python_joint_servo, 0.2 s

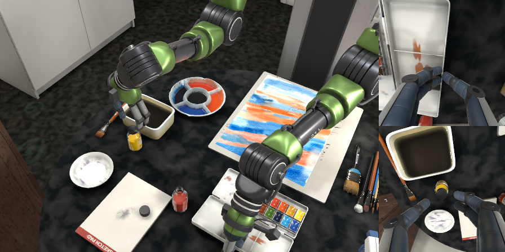R joints 3 20 88 -42 -105 -100, 579 -320 122, 0 0 -100, 11 99 0, 46, tips 0 -32 146, 12 31 147, -12 31 147. L joints -15 29 59 -15 -46 -159, 703 76 35, 6 0 -100, 100 0 6, 0, tips 0 8 145, 12 -7 147, -12 -7 147. Torso joints 623. Camera 1043 170 835, -56 -36 -75, -54 84 0
right.servo_j([0.055, 0.357, 1.529, -0.731, -1.839, -1.737])
right.gripper.move(0.046)
right.move_thumb(0.000, -0.032, 0.146)
right.move_index(0.012, 0.031, 0.147)
right.move_middle(-0.012, 0.031, 0.147)
left.servo_j([-0.265, 0.505, 1.030, -0.255, -0.810, -2.770])
left.gripper.move(0.000)
left.move_thumb(0.000, 0.008, 0.145)
left.move_index(0.012, -0.007, 0.147)
left.move_middle(-0.012, -0.007, 0.147)
torso.move(0.623)

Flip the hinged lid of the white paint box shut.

right.servo_j([0.054, 0.357, 1.527, -0.731, -1.838, -1.736])
left.servo_j([-0.286, 0.372, 1.235, -0.354, -0.722, -2.697])
left.move_thumb(0.000, 0.005, 0.144)
left.move_index(0.012, -0.003, 0.145)
left.move_middle(-0.012, -0.003, 0.145)
